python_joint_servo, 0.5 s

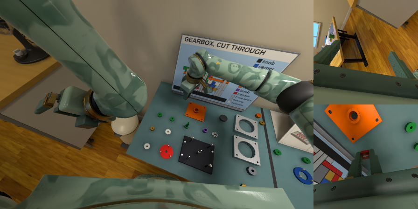R joints 81 29 -83 87 -139 104 159, 533 -137 848, 1 1 -100, -72 69 0, 17. L joints 152 -1 -134 138 156 -105 139, 291 242 1047, 3 85 -53, 20 -52 -83, 110. Torso joints 289. Base. Camera 157 3 1312, 56 3 -83, 5 -100 0
right.servo_j([1.408, 0.503, -1.446, 1.516, -2.426, 1.815, 2.771])
right.gripper.move(0.017)
left.servo_j([2.651, -0.011, -2.343, 2.405, 2.727, -1.831, 2.433])
left.gripper.move(0.110)
torso.move(0.289)
base.move(0.000, 0.000, 0.000)

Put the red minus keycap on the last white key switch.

right.servo_j([1.337, 0.860, -1.377, 1.696, -2.391, 1.782, 2.788])
right.gripper.move(0.000)
